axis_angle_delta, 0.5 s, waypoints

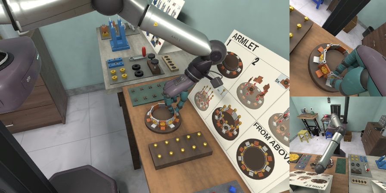R 551 -16 33, -5 0 -100, -100 8 5, 0, tips 15 36 124, 17 54 126, 6 45 63, -10 43 56, -22 42 51. Base. Camera 357 -486 525, 15 75 -64, 97 -24 -7

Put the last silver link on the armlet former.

position: 0.0 -0.1 0.0; gripper: 0.7; thumb: 0.0 -0.4 0.0; index: -0.2 1.0 0.0; middle: 0.0 0.0 0.2; ring: 0.0 -0.1 0.1; little: 0.0 -0.1 0.2
